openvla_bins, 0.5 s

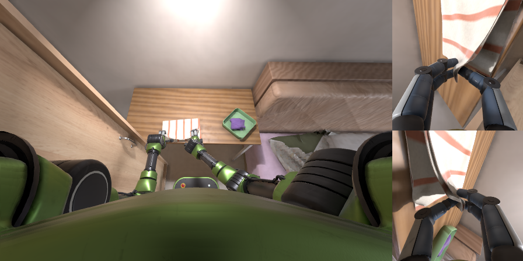R -5 11 1027, -4 -60 80, -36 -74 -57, 0, tips 0 -6 141, 12 7 144, -12 6 144. L -238 30 1022, -5 -41 91, 5 91 41, 0, tips 0 5 141, 12 -7 144, -12 -7 144. Base. Head 0 66. Camera 1789, 0 -41 -91

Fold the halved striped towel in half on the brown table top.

128 129 128 114 117 145 0 128 128 128 128 128 128 128 128 128 127 132 131 128 128 128 0 128 128 128 128 128 128 128 128 128 128 128 128 128 128
